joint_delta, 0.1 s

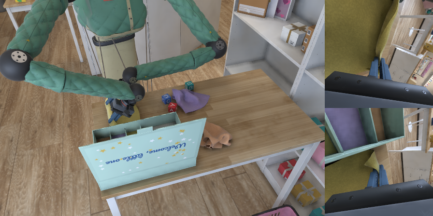R joints 80 33 -123 113 -110 103 98, 553 -233 41, -11 -68 -73, -11 -72 69, 5. L joints 48 25 -94 118 49 -46 85, 413 -208 42, -11 -68 -73, -11 -72 69, 7. Torso joints 836. Base. Camera 1492 -335 962, -67 28 -68, 42 91 -4

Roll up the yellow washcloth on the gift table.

R494485494485505515505495 L492511498495501536487497 T499 B500500500
